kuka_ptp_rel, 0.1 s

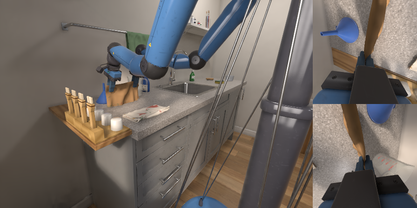R joints -21 27 78 -7 -85 -71, 642 -33 1023, 36 1 -93, 93 1 36, 7. L joints -9 22 85 -3 -87 -81, 640 141 1020, 35 0 -94, -94 -1 -35, 7. Torso joints 829. Base. Camera -110 573 1199, 64 -70 -31, -74 -68 1

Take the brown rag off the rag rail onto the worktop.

R: PTP_REL {A1 -0.28, A2 -1.19, A3 0.57, A4 -0.42, A5 1.31, A6 0.39}
R: GRIP(6.6)
L: PTP_REL {A1 -0.12, A2 -1.28, A3 0.52, A4 -0.19, A5 1.57, A6 0.19}
L: GRIP(4.3)
